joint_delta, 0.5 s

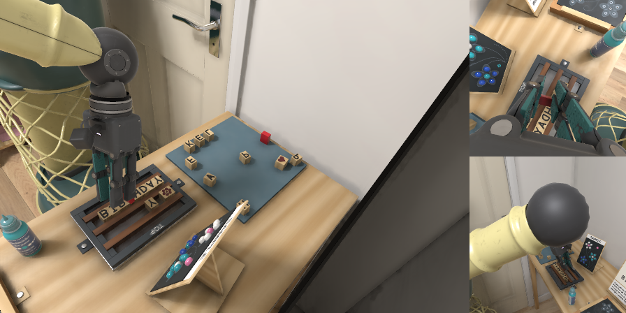R joints 130 37 42 121 -91 -71 -21, 669 -230 99, 21 -31 -93, -98 -12 -19, 22. Torso joints 555. Camera 1003 -379 536, -37 60 -71, 79 61 10

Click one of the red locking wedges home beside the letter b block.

R518546457531483477597491
